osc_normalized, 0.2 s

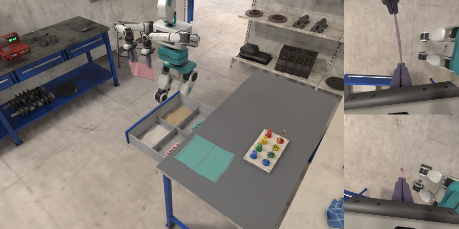R 445 -128 1012, 0 1 -100, -98 -18 0, 2. L 416 46 1011, 0 0 -100, -98 -17 0, 2. Base. Camera 1659 1304 2052, -57 -47 -67, -62 78 -2

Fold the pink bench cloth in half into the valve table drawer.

[0.000, 0.002, -0.001, 0.000, 0.000, 0.000, 0.97, 0.000, 0.000, 0.000, 0.000, 0.000, 0.000, 0.98, 0.008, -0.003, -0.051]
